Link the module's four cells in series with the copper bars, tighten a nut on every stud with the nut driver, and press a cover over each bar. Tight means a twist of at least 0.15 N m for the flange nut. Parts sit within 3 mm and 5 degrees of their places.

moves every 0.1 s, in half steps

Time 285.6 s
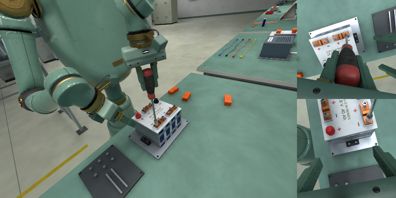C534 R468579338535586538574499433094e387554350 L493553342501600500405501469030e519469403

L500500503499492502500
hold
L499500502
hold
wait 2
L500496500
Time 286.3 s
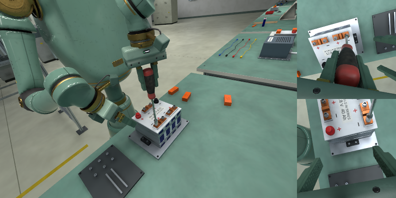C534 R468579338535586538574499433094e387554350 L494553342501600500406501465030e520469403

L500494500
L500492500
L499492502500496500500
L499494502500474500500
L497496500500446500500
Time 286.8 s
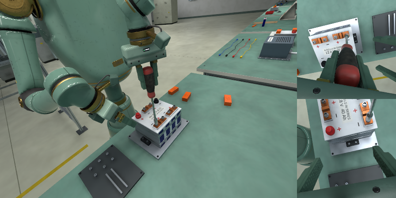C534 R468579338535586538574499433094e387554350 L494551342501600500409501459030e520468403

L498498499500420500500
L500498500500402500500
L502498501499392502500
L502498501499390502500
L499498502500390500500
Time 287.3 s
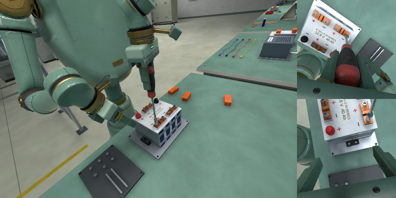C534 R468579338535586538574499433094e387554350 L494551342500600500472500404030e520468403

L499498502500390500500
L496498502498390499500
L502498501499390502500
L502498501499390502500
L501500498500390500500
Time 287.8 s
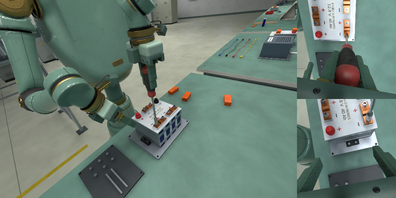C534 R468579338535586538574499433094e387554350 L493551343499600500565500424030e521468404

L498500499500390500500
L498498499500390500500
L500498500500390500500
L500498503500390500500
L500498503500390500500
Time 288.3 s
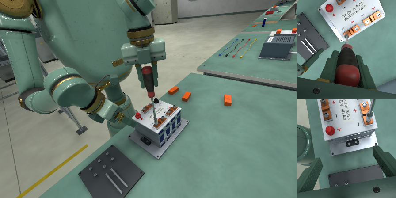C534 R468579338535586538574499433094e387554350 L493551342500600499599501513030e520469404

L500498500500390500500
L499500502500388500500
L499500502500390500500
L499498502500390500500
L500498500500390500500
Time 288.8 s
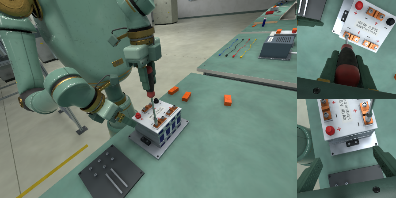C534 R468579338535586538574499433094e387554350 L493551342500600499543501590030e521470404

L500498500500390500500
L500498500500388500500
L500498500500390500500
L497498500500394500500
L497498500500408500500
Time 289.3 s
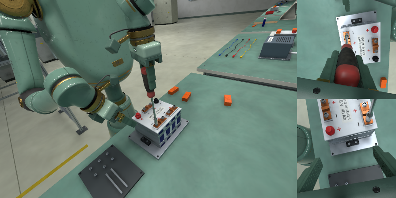C534 R468579338535586538574499433094e387554350 L494551342501600500448501586030e521471404

L499498502500428500500
L502498504499458502500
hold
L499500502500498500500
hold
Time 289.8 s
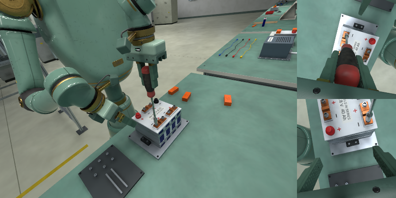C534 R468579338535586538574499433094e387554350 L494551342500600499422501563030e522471404

L498498499
hold
L499498502498498499500
L499500502498494499500
L501500498500490500500
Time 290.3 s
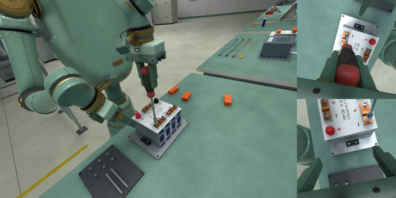C534 R468579338535586538574499433094e387554350 L494551342501600499421502561030e521471404

hold
hold
hold
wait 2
L500500500
L500502500
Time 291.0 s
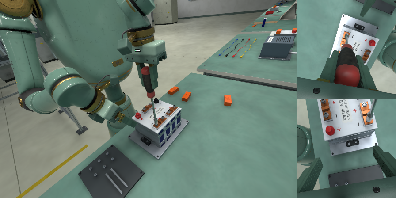C534 R468579338535586538574499433094e387554350 L494551342501600499419501559030e521471404

hold
hold
L499502502
hold
hold
L502500501
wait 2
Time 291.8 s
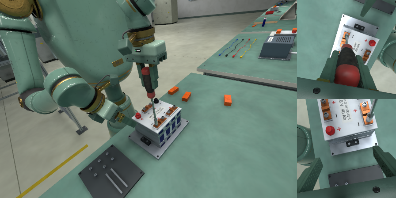C534 R468579338535586538574499433094e387554350 L494551342501600499419501559030e521471404

hold
L500498500
hold
L497498505497500498500
L490498508496502495500
L489498509496502495500
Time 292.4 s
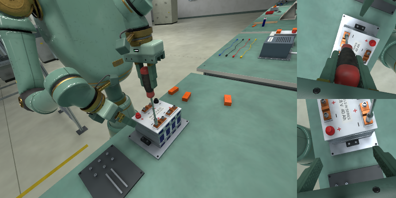C534 R468579338535586538574499433094e387554350 L493551343503600498420504560030e521470404

L490498508496502495500
L491498506496504495500
L491498509496504495500
hold
hold
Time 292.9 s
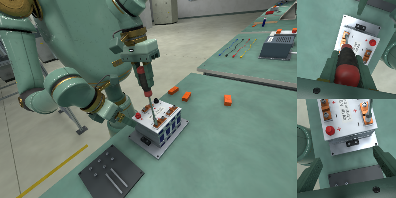C534 R468579338535586538574499433094e387554350 L491551344507600495421509561030e521468404

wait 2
L500500500
hold
L500502500
hold
L500502500
L501502498
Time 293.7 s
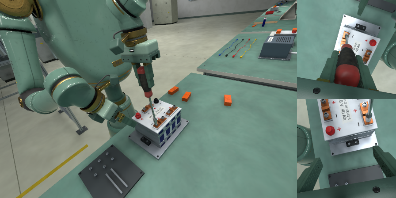C534 R468579338535586538574499433094e387554350 L491552344507600495421508561030e521469404

hold
L501500498498502499500
L504500498498510499500
L503502500498520499500
L501500498500532497500
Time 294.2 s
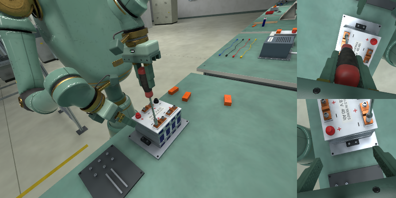C534 R468579338535586538574499433094e387554350 L492552344506600495426508567030e521469404

L500498497501544496500
L502498497502556497500
L503500500501566496500
L500502500502584494500
L500502500503602492500
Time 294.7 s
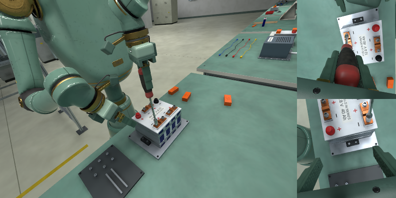C534 R468579338535586538574499433094e387554350 L492552344506600495472507596030e521468404

L500502497506610492500
L500500497506612492500
L503500500505612493500
L503500500505612493500
L503500500505612493500
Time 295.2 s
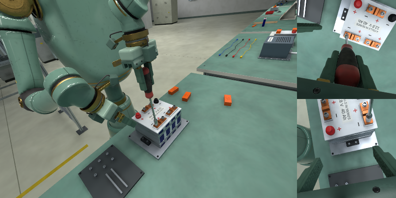C534 R468579338535586538574499433094e387554350 L491553343505600495566501575030e520467404

L498500499504612491500
L500500497506614492500
L500500500506614492500
L500502503505612493500
L500502503505614493500
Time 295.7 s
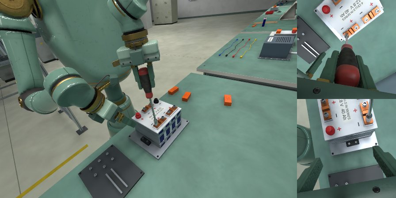C534 R468579338535586538574499433094e387554350 L491553344505600495598494483030e519466403

L499502502506612492500
L499500502506612492500
L499500502506612492500
L501500498507612493500
L500502500506612492500
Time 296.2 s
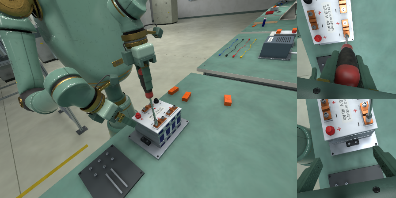C534 R468579338535586538574499433094e387554350 L491553344505600496537494407030e518465403

L503502502505614493500
L502500501505614493500
L500500500506614492500
L500500497506612492500
L500502497506608492500
